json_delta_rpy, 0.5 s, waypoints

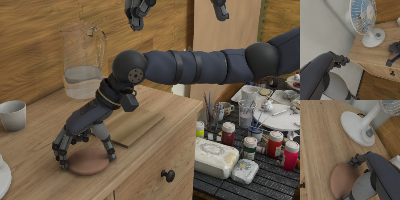R 744 -298 14, 0 0 -100, 100 0 0, 88, tips 15 -7 124, 24 96 125, 6 96 125, -10 40 67, -22 39 60. L 602 -102 361, 0 0 -100, -100 0 0, 96, tips 15 12 123, 21 -106 124, 4 -106 125, -13 -107 122, -28 -104 102. Camera 732 335 468, -18 -87 -45, -98 21 -1

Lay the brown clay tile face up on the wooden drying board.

{"right": {"position": {"x": -0.2, "y": 0.0, "z": -0.2}, "rotation": {"roll": 0.0, "pitch": 0.1, "yaw": 0.0}, "grip": 0.72, "thumb": {"thumb_x": 0.1, "thumb_y": 11.8, "thumb_z": 2.0}, "index": {"index_x": 0.0, "index_y": -6.1, "index_z": 1.0}, "middle": {"middle_x": 0.5, "middle_y": -6.8, "middle_z": 0.5}, "ring": {"ring_x": 0.0, "ring_y": 0.0, "ring_z": -3.7}, "little": {"little_x": 1.0, "little_y": 0.0, "little_z": -3.0}}, "left": {"position": {"x": -0.3, "y": 0.1, "z": 0.3}}}
